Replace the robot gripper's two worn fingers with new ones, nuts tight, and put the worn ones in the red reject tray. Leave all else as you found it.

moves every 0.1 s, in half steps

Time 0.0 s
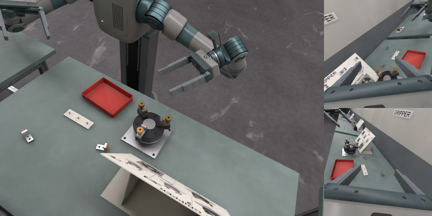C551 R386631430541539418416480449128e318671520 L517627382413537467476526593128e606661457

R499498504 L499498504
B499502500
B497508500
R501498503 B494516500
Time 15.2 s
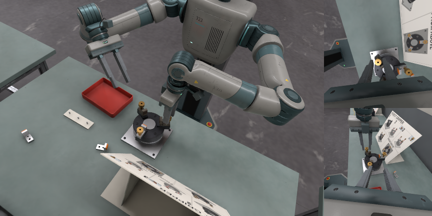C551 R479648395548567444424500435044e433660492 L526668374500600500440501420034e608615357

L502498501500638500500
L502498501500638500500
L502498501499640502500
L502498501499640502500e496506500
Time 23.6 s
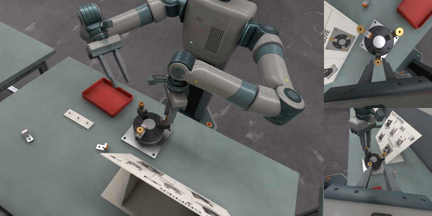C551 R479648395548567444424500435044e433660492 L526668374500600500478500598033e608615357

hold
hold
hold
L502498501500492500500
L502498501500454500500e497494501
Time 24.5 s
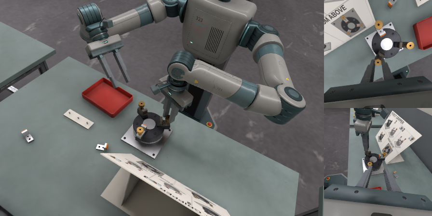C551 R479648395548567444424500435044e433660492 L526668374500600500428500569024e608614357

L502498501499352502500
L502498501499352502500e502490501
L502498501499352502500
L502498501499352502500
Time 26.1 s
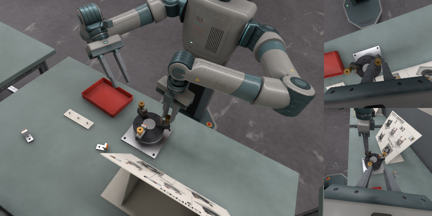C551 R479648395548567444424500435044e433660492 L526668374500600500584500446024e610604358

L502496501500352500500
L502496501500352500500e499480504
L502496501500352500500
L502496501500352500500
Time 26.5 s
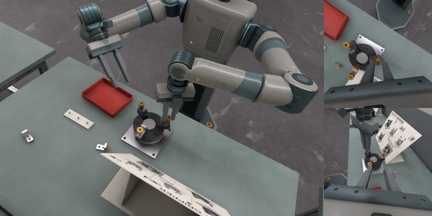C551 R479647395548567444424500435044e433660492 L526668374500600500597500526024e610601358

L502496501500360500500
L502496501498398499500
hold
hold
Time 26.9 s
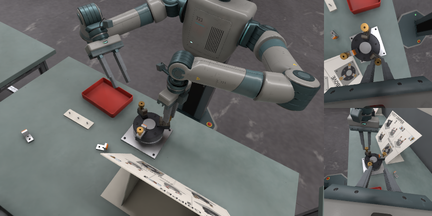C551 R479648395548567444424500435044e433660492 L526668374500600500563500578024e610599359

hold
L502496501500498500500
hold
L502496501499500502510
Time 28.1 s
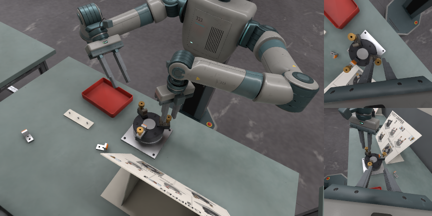C551 R479648395548567444424500435044e433660492 L526668374500600500595500532033e610601359

L502500501500648500500
L502498501500648500500
L504500501500648500500e494518498
L504500501500648500500
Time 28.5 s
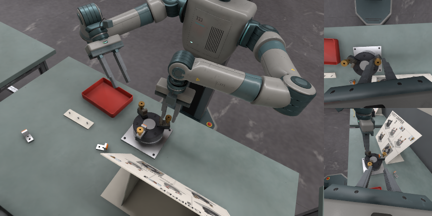C551 R479648395548567444424500435044e433660492 L526668374500600500588500452033e610604358

L502498501500648500500
L502498501500648500500
L502498501500648500500e492516499
L501498503500648500500
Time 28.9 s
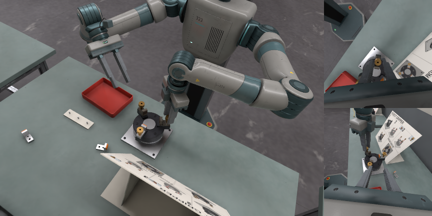C551 R479648395548567444424500435044e433660492 L526668374500600500523500403033e610607358

L502498501498648499500
L504498501498648499500
L504498501500648500500e496516499
L504500501500648500500
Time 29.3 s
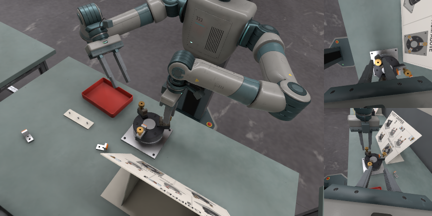C551 R479648395548567444424500435044e433660492 L526668374500600500443500418033e609609357

L502498501500646500500
L502498501500646500500
L502498501500648500500e494514500
L502500501500648500500
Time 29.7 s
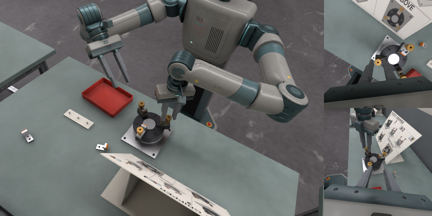C551 R479648395548567444424500435044e433660492 L526668374500600500401500487033e609612357

L502498501500648500500
L501498503500648500500e496508500
L503498503500648500500
L504498501500648500500
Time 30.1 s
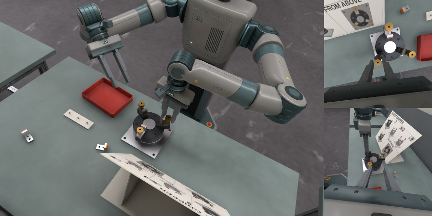C551 R479648395548567444424500435044e433660492 L526668374500600500424500564033e608613357

L504498501500648500500
L502498501500622500500
L502498501500578500500
hold
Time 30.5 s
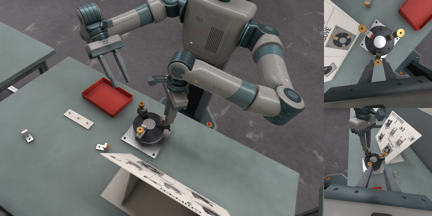C551 R479648395548567444424500435044e433660492 L526668374500600500476500597033e608615357

hold
L502498501500504500467
hold
hold
hold
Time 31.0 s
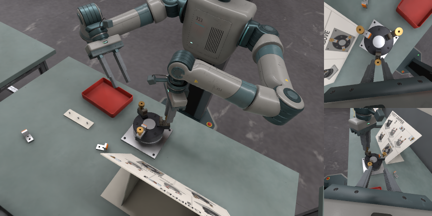C551 R479648395548567444424500435044e433660492 L526668374500600500479500598023e608615357

L502498501500474500500e500496500
L502498501500430500500
L502498501499390502500
L502498501499366502500e502488501
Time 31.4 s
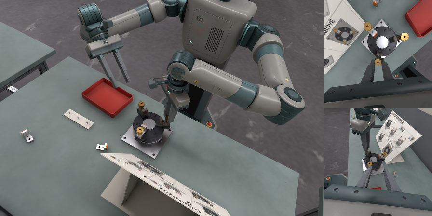C551 R479648395548567444424500435044e433660492 L526668374501600500451500587023e608614357

L502498501499356502500
L502498501499352502500
L502498501499352502500
L502498501499352502500e502488501
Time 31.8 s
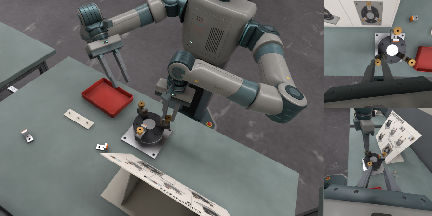C551 R479648395548567444424500435044e433660492 L526668374500600500403500524023e609612357

L502498501499352502500
L502498501499352502500
L502498501500352500500
L502498501500352500500e499488502
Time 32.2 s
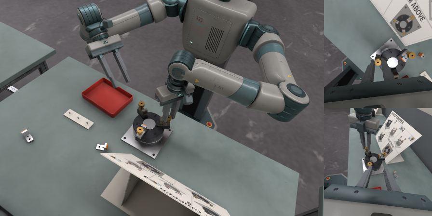C551 R479648395548567444424500435044e433660492 L526668374500600500417500444023e609611357

L502498501498352499500
L502498501498352499500
L502498501498352499500
L502498501497352501500e499484502
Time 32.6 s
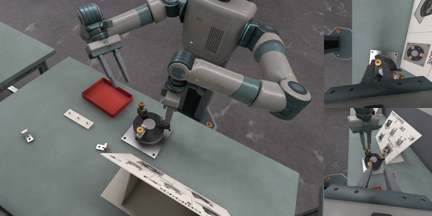C551 R479648395548567444424500435044e433660492 L526668374500600500485500401023e609608357

L502498501497352501500
L502498501497352501500
L502498501500352500500e499480504
L502498501500352500500
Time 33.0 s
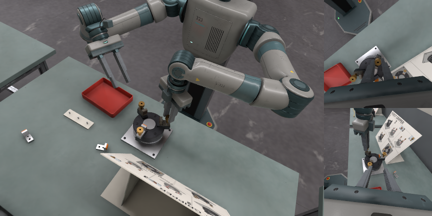C551 R479648395548567444424500435044e433660492 L526668374500600500564500423023e610605358

L502498501500352500500
L502498501500352500500
L502498501500352500500
L502498501498352499500e499482504
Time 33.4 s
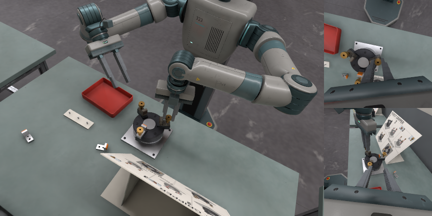C551 R479648395548567444424500435044e433660492 L526668374500600500600500495023e610603358

L502498501498352499500
L502498501500352500500
L502498501500378500500
L502498501500422500500
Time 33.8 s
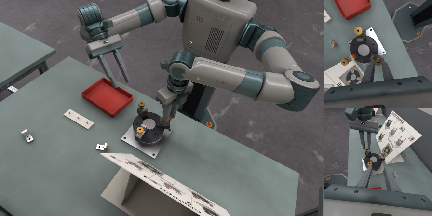C551 R479648395548567444424500435044e433660492 L526668374500600500573500569023e610600359

hold
hold
hold
hold
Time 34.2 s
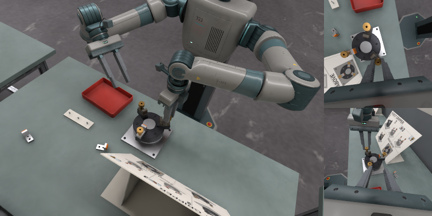C551 R479648395548567444424500435044e433660492 L526668374500600500561500579023e610599359

L502498501500500500510
hold
hold
hold
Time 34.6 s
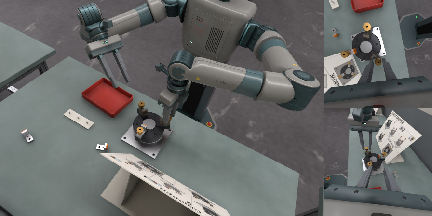C551 R479648395548567444424500435044e433660492 L526668374500600500561500580033e610599359

L503498503500506500500e497496501
L503498503500542500500e496502500
L502498501500584500500
L502500501500616500500
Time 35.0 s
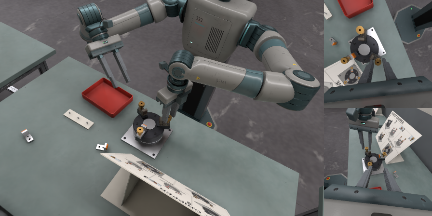C551 R479648395548567444424500435044e433660492 L526668374500600500580500560033e610599359

L502500501500630500500
L504500501500636500500e497520497
L504500501500638500500
L504498501500638500500
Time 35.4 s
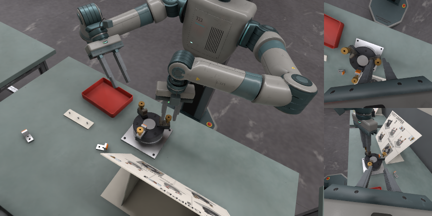C551 R479648395548567444424500435044e433660492 L526668374500600500599500488033e610602358

L502498501500638500500
L502500501500638500500e494518498
L502498501500638500500
L502498501500638500500
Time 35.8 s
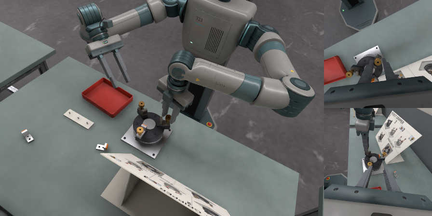C551 R479648395548567444424500435044e433660492 L526668374500600500563500422033e610605358

L503498503500638500500
L502498501500636500500e496512499
L502500501500636500500
L502498501500638500500
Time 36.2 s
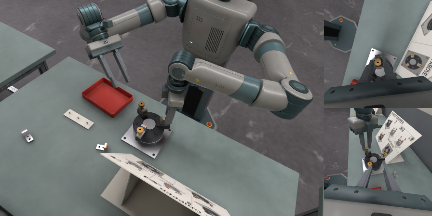C551 R479648395548567444424500435044e433660492 L526668374500600500490500400033e609607358

L502498501500638500500
L502498501500638500500
L502500501500638500500e494512500
L503498503500638500500
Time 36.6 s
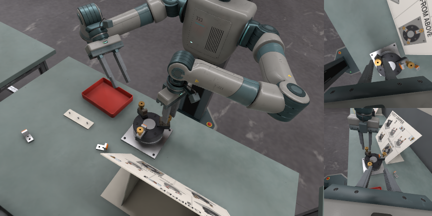C551 R479648395548567444424500435044e433660492 L526668374500600500423501436033e609610357

L504498501500638500500
L504498501500638500500
L502498501499636502500e498512499
L502498501499636502500
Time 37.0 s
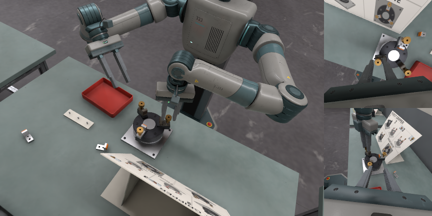C551 R479648395548567444424500435044e433660492 L526668374500600500400500508033e609612357

L502498501500638500500
L504498501500638500500
L502498501500638500500e498510499
L501498503500638500500
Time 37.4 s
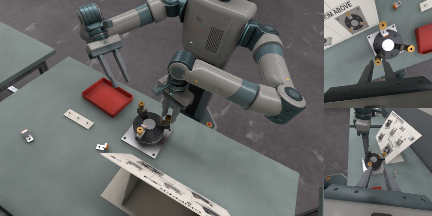C551 R479648395548567444424500435044e433660492 L526668374500600500435500576033e608614357

L501498503500630500500
L501500503500594500500
L502500501500552500500
hold
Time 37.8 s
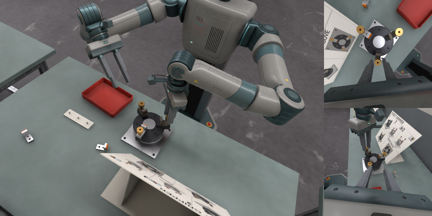C551 R479648395548567444424500435044e433660492 L526668374500600500479500598033e608615357

L504498501500506500467
hold
hold
hold
L504498501500492500500
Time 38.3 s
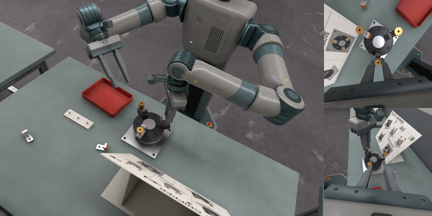C551 R479648395548567444424500435044e433660493 L526668374500600500481500598024e608615357

L504498501500454500500
L504498501500408500500e497492501
L504498501500374500500
L504498501500360500500
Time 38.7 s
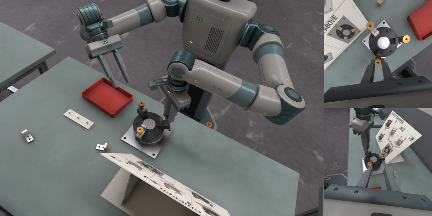C551 R479648395548567444424500435044e433660493 L526668374500600500444500583024e608614357

L502498501500356500500
L502498501500354500500e502488501
L502498501499352502500
L501498503497352501500
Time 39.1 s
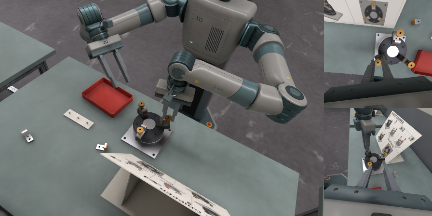C551 R479647395548567444424500435044e433660492 L526668374500600500401500516024e609612357

L501498503498352499500
L501498503500352500500e499486502
L501498503500352500500
L501496503500352500500
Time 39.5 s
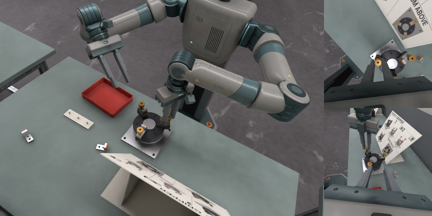C551 R479648395548568444424500435044e433660492 L526668374500600500422500438024e609610357

L502496501500352500500
L502496501499352502500
L502496501499352502500e499486502
L502496501499352502500
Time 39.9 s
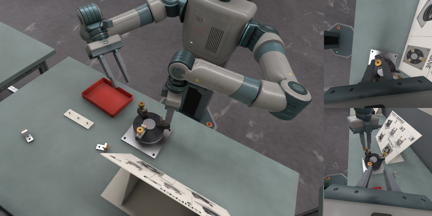C551 R479648395548567444424500435044e433660492 L526668374500600500494500400024e609608357

L502496501500352500500
L502496501500352500500e501482503
L502496501498352499500
L502496501498352499500
